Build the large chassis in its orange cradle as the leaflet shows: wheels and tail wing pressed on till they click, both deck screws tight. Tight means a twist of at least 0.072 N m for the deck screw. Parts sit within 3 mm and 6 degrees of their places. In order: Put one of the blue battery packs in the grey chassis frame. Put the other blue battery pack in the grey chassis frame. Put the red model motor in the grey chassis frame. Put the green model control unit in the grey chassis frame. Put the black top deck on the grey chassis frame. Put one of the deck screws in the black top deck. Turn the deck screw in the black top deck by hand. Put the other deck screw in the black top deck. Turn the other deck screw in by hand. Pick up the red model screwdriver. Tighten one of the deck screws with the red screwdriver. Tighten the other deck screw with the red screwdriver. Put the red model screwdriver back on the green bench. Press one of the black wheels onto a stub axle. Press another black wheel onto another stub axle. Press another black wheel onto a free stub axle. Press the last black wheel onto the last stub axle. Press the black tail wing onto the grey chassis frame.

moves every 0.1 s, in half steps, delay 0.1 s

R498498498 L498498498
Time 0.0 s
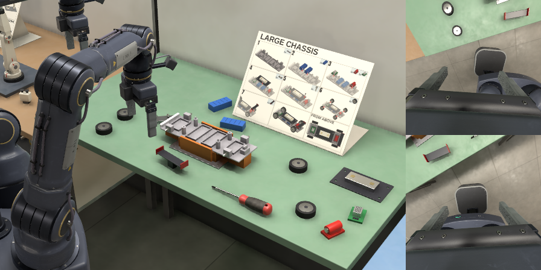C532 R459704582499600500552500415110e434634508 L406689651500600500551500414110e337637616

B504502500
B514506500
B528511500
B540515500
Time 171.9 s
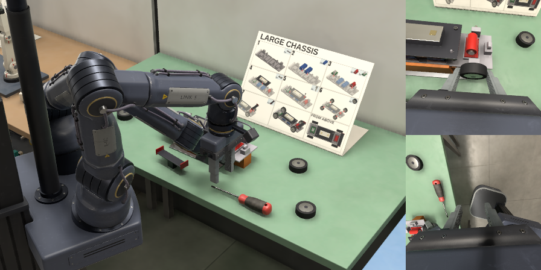C532 R510723552499600500439500421049e447639512 L511762628542571556579501439055e430667580

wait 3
L496498498
hold
hold
L492498494
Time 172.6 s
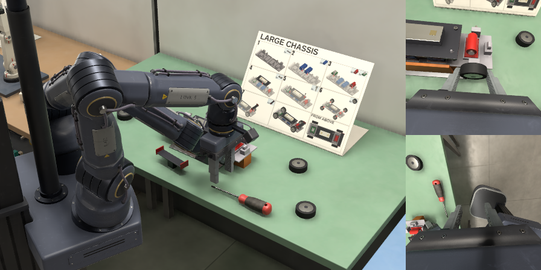C532 R510723552499600500439500421049e447639512 L511762628543571556579501439055e430667580

L490498490
hold
hold
hold
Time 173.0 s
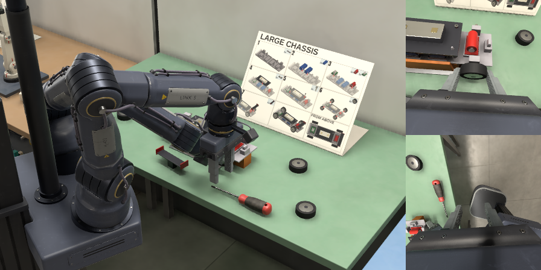C532 R510723552499600500439500421049e447639512 L510761627542571556579501439055e429667578

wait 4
L498498502
hold
hold
hold
L502498506
L508498514
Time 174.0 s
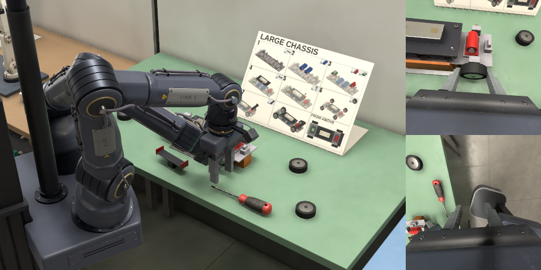C532 R510723552499600500439500421049e447639512 L510761627542571556579501439055e429667579

L512498518
L510498520
L510498518
hold
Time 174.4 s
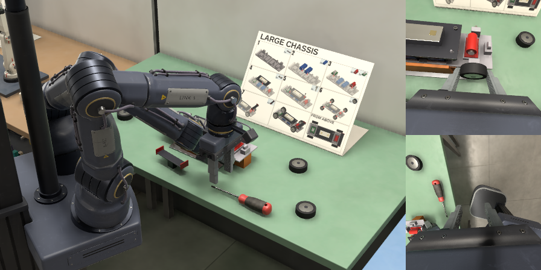C532 R509723552499600500439500421049e447639512 L512761628542571556580501439055e431667580

hold
L504498510
L498498502
L496498498
L494498496
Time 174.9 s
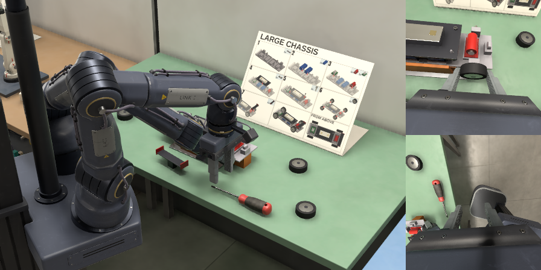C532 R510723552499600500439500421049e447639512 L512762628542571556579501439055e431667580

hold
L494498498
hold
hold
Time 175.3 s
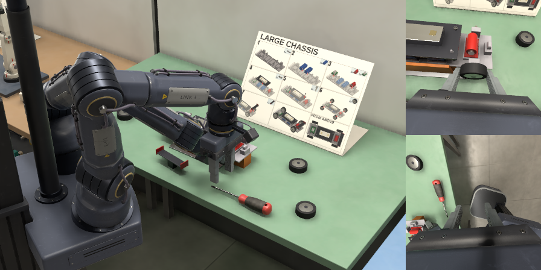C532 R510723552499600500439500421049e447639512 L511762628543571556579501439055e430667579

L494498494
L492498492
hold
L496498498
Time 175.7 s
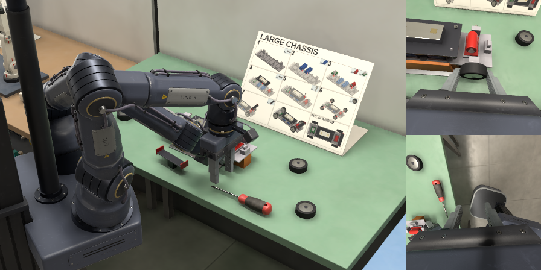C532 R510723552499600500439500421049e447639512 L511761627542571556579501439055e429667579

hold
hold
L502498508
L506498514
L510498518
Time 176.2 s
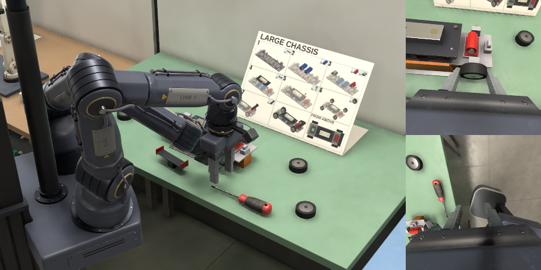C532 R510723552499600500439500421049e447639512 L511761628542571556579501439055e430667579

L508498516
L506498514
hold
hold
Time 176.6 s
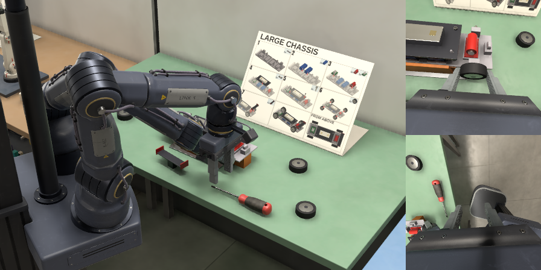C532 R509723552499600500439500421049e447639512 L512761628542571556579501439055e431667580

L502498508
L498498502
L496498498
L494498496
hold
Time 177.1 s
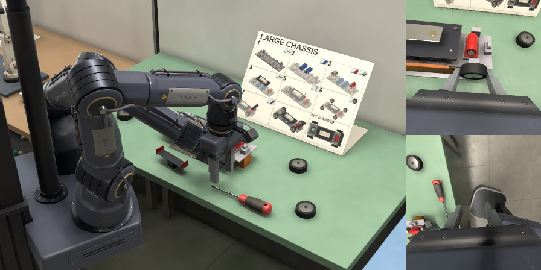C532 R510723552499600500439500421049e447639512 L512762628542571556579501439055e431667580

hold
hold
L496498500500498498515
L498498500
hold
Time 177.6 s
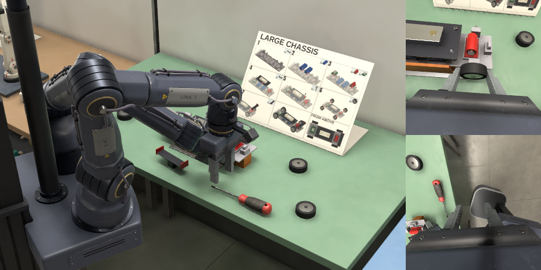C532 R510723552499600500439500421049e447639512 L511762628543571556579501439055e430667579

hold
hold
hold
L496498502500500500500
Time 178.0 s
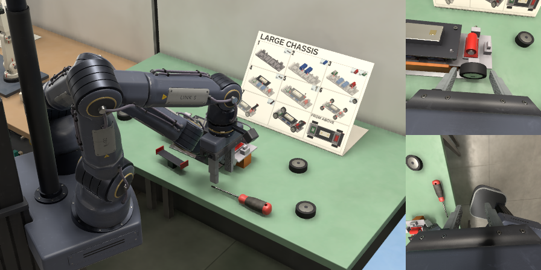C532 R510723552499600500439500421049e447639512 L511761628543571556579500439070e430667579

hold
hold
hold
L490474492e486478510
L488448484
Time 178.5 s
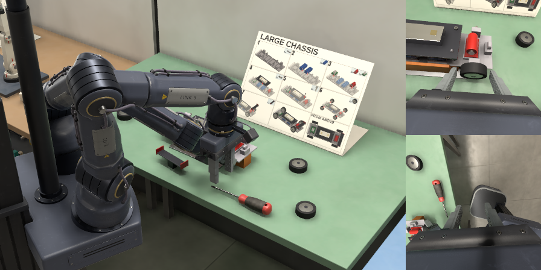C532 R510723552499600500439500421049e447639512 L511761628542571556579501439070e429666580

L504430488502504500500
L532432500502508498506
L572456508504512496500
L604482512506518496500
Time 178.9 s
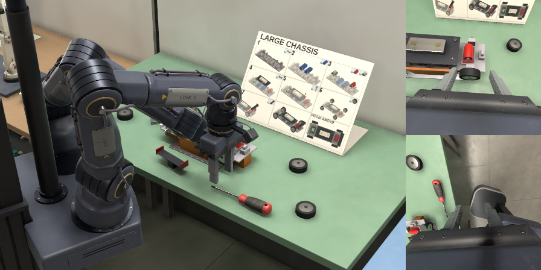C532 R510723552499600500439500421049e447639512 L513749626545570556578501437070e426659584

L618498514506522494500
L622498516506524492500
L618498514504524494500
L620498514504524494500
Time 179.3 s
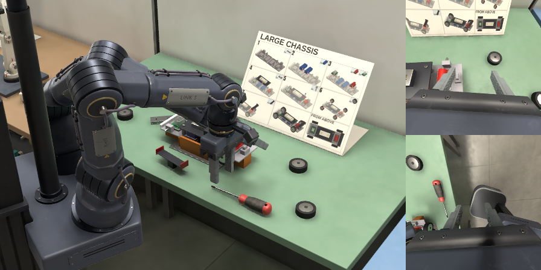C532 R510723552499600500439500421049e447639512 L541746629556566551566501425076e443668594

L614508514504522492500
L604524512504520492500
L574544508502516494500
L542560502502510496500
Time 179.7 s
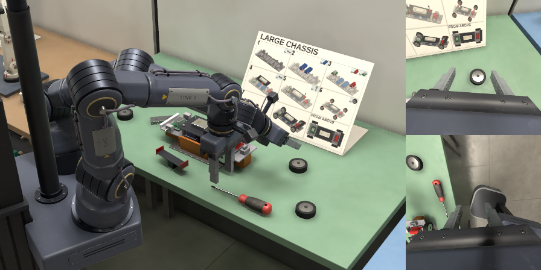C532 R510723552499600500439500421049e447639511 L562749632565562544556501417076e454677601

L518558500
L504544500500502498500
L498526502
hold
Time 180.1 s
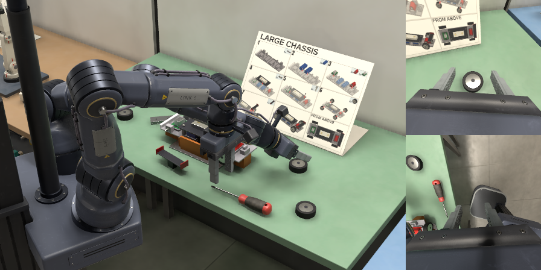C532 R510723552499600500439500421049e447639511 L568761632567561542552501415076e460688602

hold
hold
L500522500
L504544500
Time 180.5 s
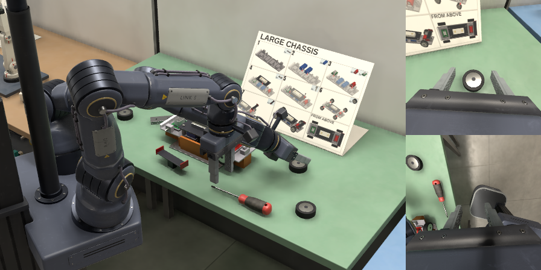C532 R510723552499600500439500421049e447639511 L569762632568561542552501414076e460688602

L504548500
L502536500
L500518500
hold
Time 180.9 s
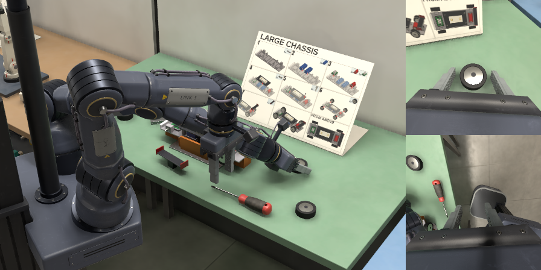C532 R510723552499600500439500421049e447639511 L570771632568561542552501415076e462696601

hold
L496498500500500500460
L496498500500500500460
L498498500500500500460
hold
L498498502500500500460
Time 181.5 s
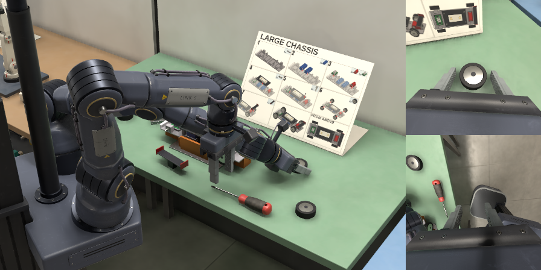C532 R510723552499600500439500421049e447639511 L570771632568561542552501415060e462696601

L496498500500500500460
L496496500500500500490
L496480500500500500490
L498458500500500500490
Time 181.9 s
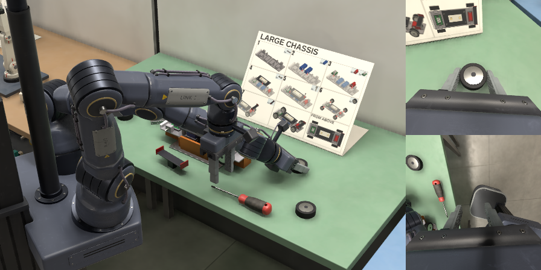C532 R510723552499600500439500421049e447639511 L570771632567561542552501415055e462696601

L498442500
L498438500
L498460500
hold
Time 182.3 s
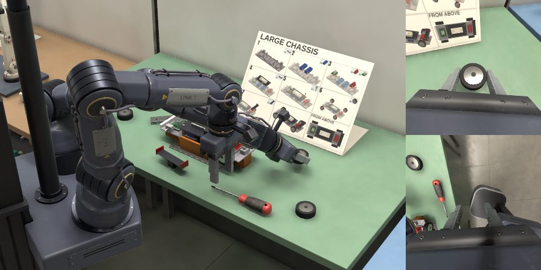C532 R510723552499600500439500421049e447639511 L570761632567561542552501414055e460689603

L498498502
hold
hold
hold
L490474508496500502500
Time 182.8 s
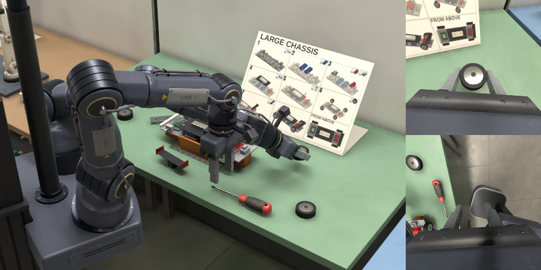C532 R510723552499600500439500421049e447639511 L570759632567561542552501415055e460688603

L478452518492498508500
L450460540486494522500
L424482562478490536500
L406496574472488542500
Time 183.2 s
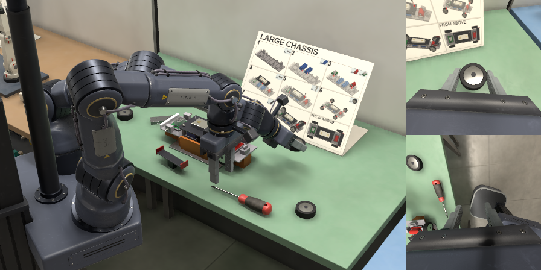C532 R510723552499600500439500421049e447639511 L565753636562568540554501416055e458678610

L398504574468486544500
L394508574466486546500
L392506578464486546500
L394506578464486544500
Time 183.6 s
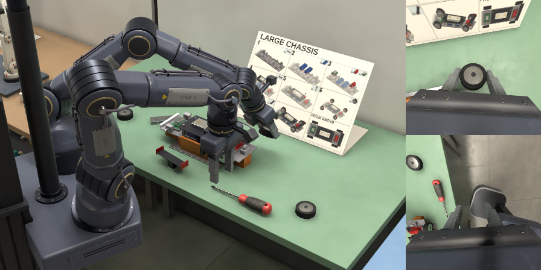C532 R510723552499600500439500421049e447639511 L544753652533591526561500421055e454665634

L394504576462486544500
L394502578460486544500
L396500578460486542500
L396498576460486540500
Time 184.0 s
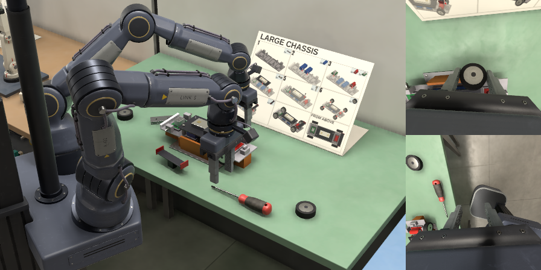C532 R510723552499600500439500421049e447639511 L519754670498600497570500428055e449666660

L398496574460488538500
L398496574458488538500
L402498570458488536500
L418510556466488528500
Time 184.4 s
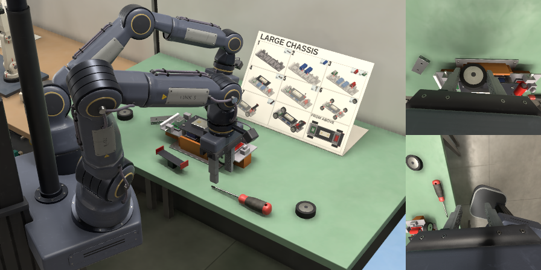C532 R510723552499600500439500421049e447639511 L501753684476593471575499434055e446672673

L440526536476492520500
L464536512488496512500
L482538496
L490522492
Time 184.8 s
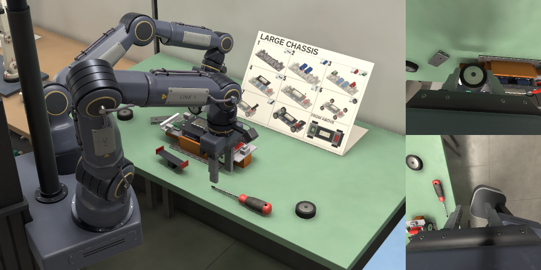C532 R510723553499600500439500421049e446639511 L487759692464580452580499439055e445682683

L496508496
hold
hold
L496500498
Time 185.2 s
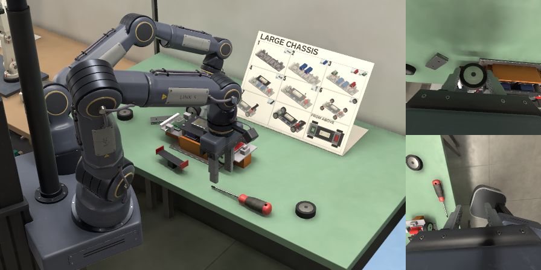C532 R510723552499600500439500421049e447639511 L487761691464580453580500439055e445682683

L494500496
L494500494
L492498490
L492498490
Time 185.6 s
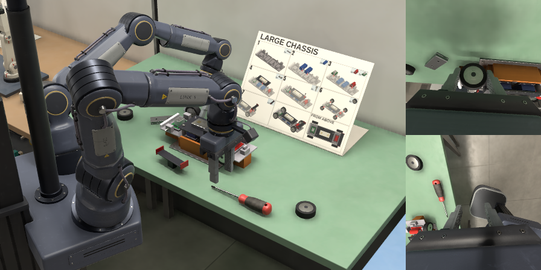C532 R510723552499600500439500421049e447639511 L486762690464581453580500439055e445681683

L494498494498502500500
hold
hold
L494498492
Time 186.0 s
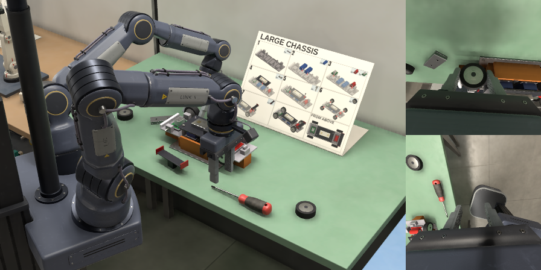C532 R510723552499600500439500421049e447639511 L485762689464580452579499439055e444680683

L488498486
L486498484
L486498484
hold
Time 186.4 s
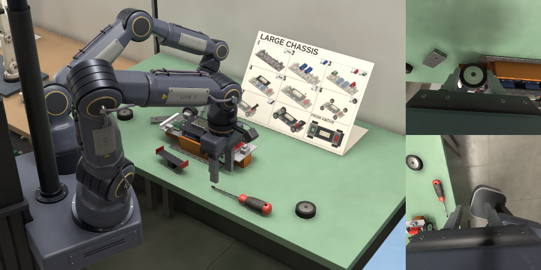C532 R510723553499600500439500421049e447639511 L484762688465581453580499439055e443677682

hold
hold
L492498490
L496498494
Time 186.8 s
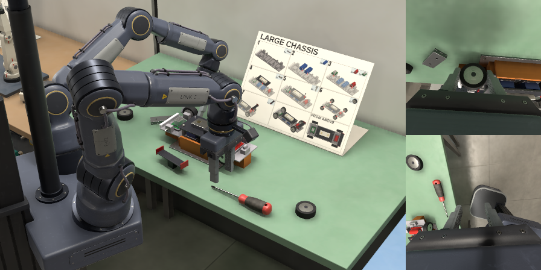C532 R510723553499600500439500421049e446640511 L484762688465581453580499439055e443677682

L500498498
L502498500
hold
L500498500
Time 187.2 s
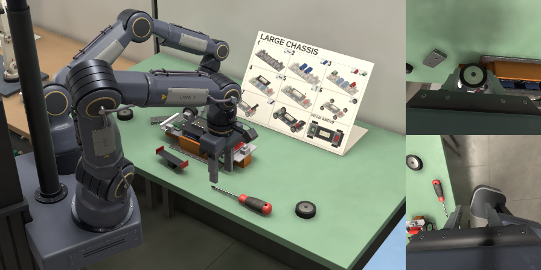C532 R509723552499600500439500421049e446640511 L484762688464580452579499439055e444679682

hold
hold
L498496498500500500515
L496496498
hold
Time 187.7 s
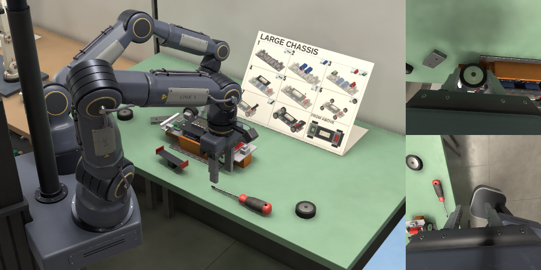C532 R510723552499600500439500421049e446639511 L484762688464580452579499439055e444679682

hold
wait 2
L498500500
hold
hold
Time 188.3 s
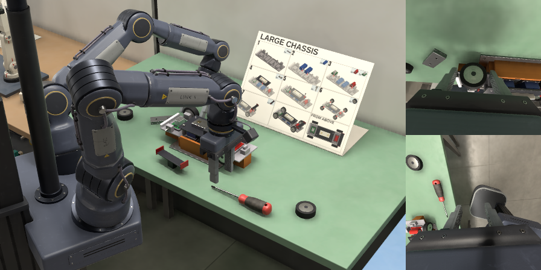C532 R510723552499600500439500421049e447639511 L484762688464580452579499439070e444679682

hold
L506470508
L514442514502500500500
L524428496506508496500
L530432468512518490506
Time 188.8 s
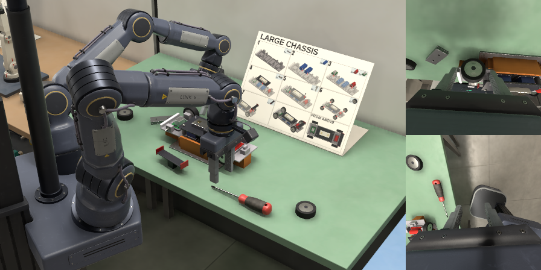C532 R510723552499600500439500421049e447639511 L486756689464580453579500439070e444678682

L548458436518530482500
L564486412524542474500
L572502400524546470500
L574502398522546468500
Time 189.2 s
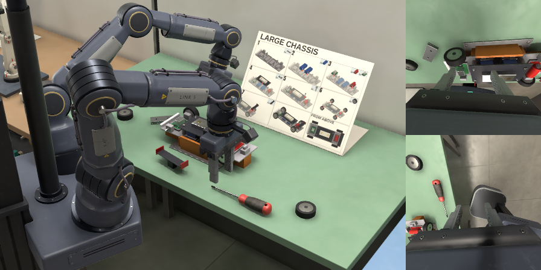C532 R510723552499600500439500421049e447639511 L496747678466590471564499424076e446669670

L574500400520546466500
L576500400516546464500
L576500400512546462500
L578498394510546460500
